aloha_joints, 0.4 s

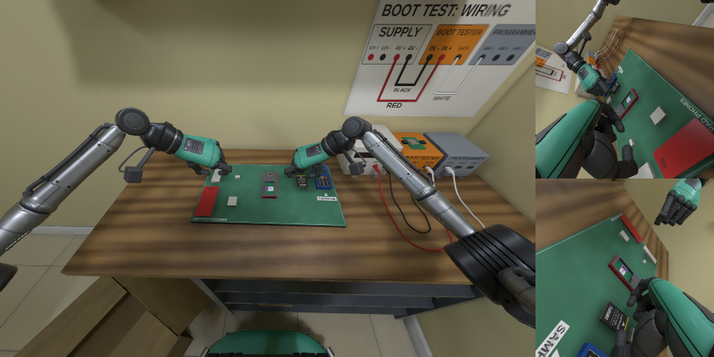R joints 57 33 -41 84 78 -77 -64, 574 -112 33, 20 1 -98, -2 100 0, 23, tips 16 20 106, 17 74 108, 6 43 74, -10 40 66, -21 39 60. L joints 52 49 -35 106 86 -74 -61, 526 150 97, 34 -4 -94, 5 100 -2, 11, tips 18 -29 107, 17 -65 108, 6 -43 74, -10 -40 66, -22 -39 59. Torso joints 205. Base. Head 0 36. Camera 162 0 454, 70 0 -72, 0 -100 0
[0.902, 0.848, -0.613, 1.844, 1.495, -1.286, -1.072, 0.11, 0.018, -0.029, 0.107, 0.017, -0.065, 0.108, 0.006, -0.043, 0.074, -0.010, -0.040, 0.066, -0.022, -0.039, 0.059, 0.991, 0.567, -0.708, 1.472, 1.368, -1.344, -1.116, 0.24, 0.016, 0.020, 0.106, 0.017, 0.074, 0.108, 0.006, 0.043, 0.074, -0.010, 0.040, 0.066, -0.021, 0.039, 0.060, 0.205, 0.000, 0.000, 0.000, 0.000, 0.628]

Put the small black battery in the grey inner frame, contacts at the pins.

[0.902, 0.848, -0.613, 1.844, 1.494, -1.286, -1.072, 0.11, 0.018, -0.028, 0.107, 0.017, -0.065, 0.108, 0.006, -0.043, 0.074, -0.010, -0.041, 0.065, -0.021, -0.039, 0.059, 0.982, 0.562, -0.715, 1.460, 1.358, -1.333, -1.126, 0.25, 0.016, 0.020, 0.106, 0.017, 0.075, 0.108, 0.006, 0.043, 0.074, -0.010, 0.041, 0.066, -0.021, 0.040, 0.059, 0.205, 0.000, 0.000, 0.000, 0.000, 0.627]
